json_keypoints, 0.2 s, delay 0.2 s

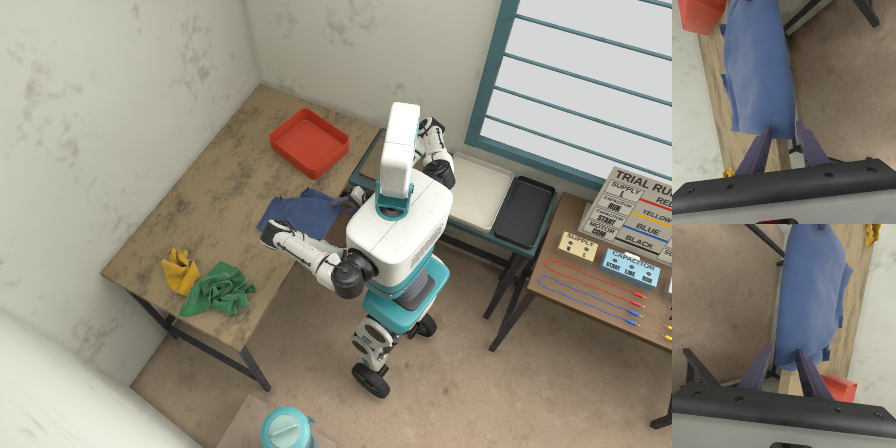R 422 -140 801, 69 28 -66, 66 13 74, 45. L 380 89 800, 75 1 -66, -66 -13 -74, 45. Base. Camera -375 716 2596, 36 -38 -85, -77 -64 -4
{"right": {"points": [338.7, -174.1, 880.3, 400.2, -144.5, 776.3, 443.2, -135.8, 824.8]}, "left": {"points": [290.5, 88.1, 879.4, 359.1, 84.9, 775.7, 401.9, 93.6, 824.2]}, "base": [0.0, 0.0, 0.000]}

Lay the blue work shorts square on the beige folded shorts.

{"right": {"points": [349.4, -172.2, 893.7, 416.6, -141.2, 796.1, 448.5, -134.8, 832.3]}, "left": {"points": [296.5, 88.9, 891.3, 370.7, 86.9, 793.9, 402.6, 93.3, 830.2]}, "base": [0.1, 0.0, 0.000]}
